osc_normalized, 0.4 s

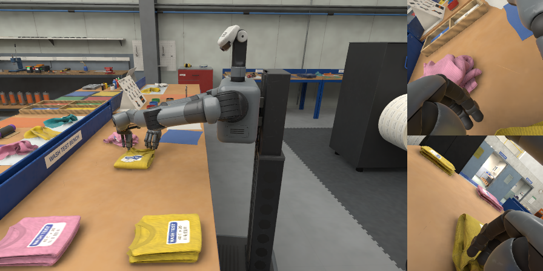R 499 -160 47, 5 34 -94, 13 93 34, 28, tips 17 24 124, 26 69 125, 6 69 124, -15 70 121. L 646 -151 43, 0 0 -100, -32 95 0, 28, tips 17 -25 124, 26 -69 124, 6 -69 125, -15 -69 121. Base. Camera 78 1122 606, 10 -93 -35, -99 -11 1

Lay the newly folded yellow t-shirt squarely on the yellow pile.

[-0.002, -0.030, 0.026, 0.000, 0.000, 0.000, 0.36, 0.000, -0.006, 0.000, 0.000, 0.000, 0.000, 0.000, 0.007, 0.000, 0.000, 0.000, 0.000, 0.003, -0.023, 0.033, 0.000, 0.000, 0.000, 0.36, 0.000, 0.007, 0.001, 0.001, -0.009, 0.004, 0.000, -0.006, 0.001, -0.001, -0.006, 0.000, 0.000, 0.000, 0.000]
